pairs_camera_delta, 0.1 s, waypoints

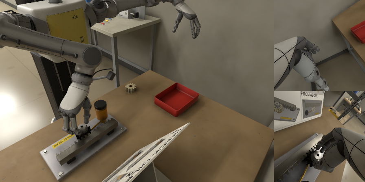R -187 118 605, 0 79 61, -45 55 -71, 32, tips 15 26 134, 26 75 135, 7 75 135, -11 44 68. L 251 -310 953, -1 79 61, -80 -37 47, 104, tips 9 10 133, 25 -112 135, 7 -113 135, -11 -113 131. Base. Camera 542, 1 -79 -61

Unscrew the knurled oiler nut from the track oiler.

R: position x=+0 y=+1 z=+1 rotation rx=-0.1 ry=+34.5 rz=+27.1 grip=+1 thumb thumb_x=+0 thumb_y=-1 thumb_z=+0 index index_x=+0 index_y=+0 index_z=+0 middle middle_x=+0 middle_y=+0 middle_z=+0 ring ring_x=+0 ring_y=+0 ring_z=+2 | L: position x=-1 y=+0 z=+0 | base forward=+0 left=+0 turn_left=+0.0
